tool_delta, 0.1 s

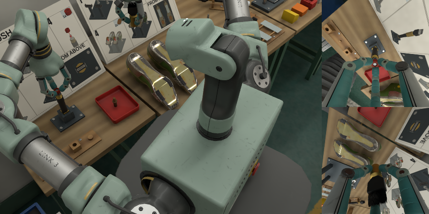R -98 655 904, 0 100 1, -64 -1 77, 21, tips 0 -16 147, 15 9 146, -18 10 147. L -333 739 666, 1 100 0, -68 0 73, 14, tips 0 15 146, 14 -7 146, -13 -7 147. Base. Camera 895, -1 78 62, 100 1 0

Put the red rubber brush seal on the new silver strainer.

R500500500500500500485t499502499i494500498m510495496 L500500505500500500486t500496498i495503498m505502497
